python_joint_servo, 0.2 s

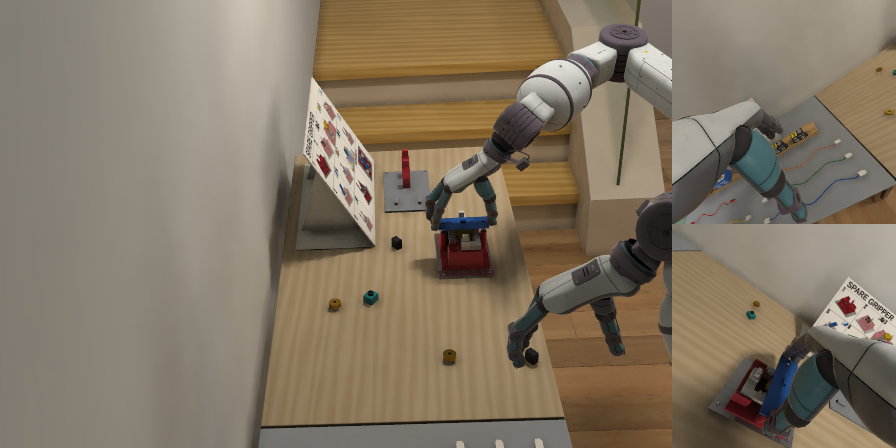R joints 145 71 -107 125 64 -67 61, 691 -305 102, 0 0 -100, 100 -1 0, 109, tips 21 -4 153, 34 125 155, 9 125 155. L joints 98 64 -12 116 74 -114 32, 614 432 350, 0 0 -100, -100 0 0, 119, tips 21 14 152, 30 -130 154, 6 -130 154. Torso joints 280. Base. Camera 872 1467 1257, 5 -84 -54, -100 -2 -7
right.servo_j([2.538, 1.244, -1.866, 2.180, 1.117, -1.166, 1.056])
right.gripper.move(0.109)
right.move_thumb(0.021, -0.004, 0.153)
right.move_index(0.034, 0.125, 0.155)
right.move_middle(0.009, 0.125, 0.155)
left.servo_j([1.717, 1.113, -0.204, 2.032, 1.299, -1.987, 0.552])
left.gripper.move(0.119)
left.move_thumb(0.021, 0.014, 0.152)
left.move_index(0.030, -0.130, 0.154)
left.move_middle(0.006, -0.130, 0.154)
torso.move(0.280)
base.move(0.000, 0.000, 0.000)

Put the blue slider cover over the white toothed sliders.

right.servo_j([2.531, 1.251, -1.867, 2.187, 1.099, -1.155, 1.065])
right.gripper.move(0.094)
right.move_thumb(0.022, 0.012, 0.155)
right.move_index(0.034, 0.116, 0.156)
right.move_middle(0.009, 0.117, 0.155)
